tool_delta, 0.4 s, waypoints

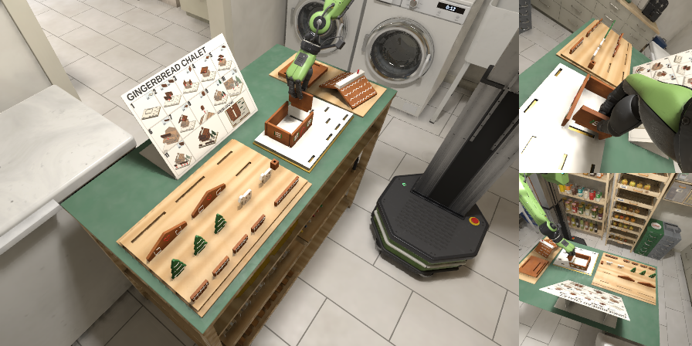R 131 700 897, 5 100 3, -68 6 -73, 3, tips 15 35 125, 23 52 125, 7 55 125, -10 44 56. Base. Camera 836, -1 78 62, 100 1 0

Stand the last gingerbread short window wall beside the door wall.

R500501505500500500497t502510497i499493497m499497499r500500500 B500500500
